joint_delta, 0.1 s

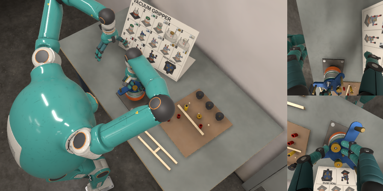R joints 141 51 -95 113 -61 75 145, 385 -26 148, 0 0 -100, -50 86 0, 30, tips 0 -24 145, 12 23 146, -12 23 147. L joints 125 85 -80 125 -65 91 72, 384 218 164, -1 0 -100, 100 9 -1, 126, tips 0 84 140, 12 -83 141, -12 -83 141. Torso joints 418. Base. Camera 63 -672 1284, 25 44 -86, 87 -50 0

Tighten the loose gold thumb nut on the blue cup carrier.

R502501502498503504498500t500499500i500500500m500500500 Lt500501500i500501500m500500500 B500500500
